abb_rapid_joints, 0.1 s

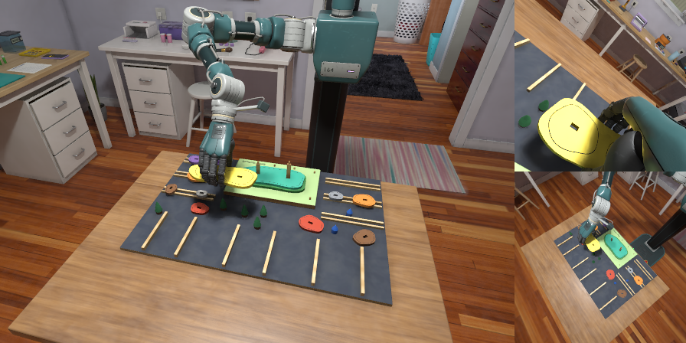R joints 111 57 -123 98 68 -47 53, 618 -266 134, 1 -1 -100, 100 -2 1, 65, tips 15 7 125, 21 87 126, 4 87 125, -12 88 121, -27 84 109. Torso joints 608. Camera 1282 -30 667, -78 -17 -60, -21 98 0
MoveAbsJ [110.5,57.1,-122.7,98.1,68.1,-47.0,53.4], vmax, fine, tool0;
g_MoveTo 65.4;
Set_thumb [15.0,6.7,124.8];
Set_index [20.8,87.3,125.6];
Set_middle [3.8,87.0,125.1];
Set_ring [-12.3,87.8,121.4];
Set_little [-27.4,84.3,108.7];
Set_torso [608.5];

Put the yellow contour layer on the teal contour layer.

MoveAbsJ [111.0,58.6,-122.5,106.3,63.0,-50.5,60.9], vmax, fine, tool0;
g_MoveTo 50.8;
Set_thumb [14.7,25.9,123.8];
Set_index [20.9,75.9,125.5];
Set_middle [3.8,82.9,124.8];
Set_ring [-12.2,84.7,121.4];
Set_torso [610.6];
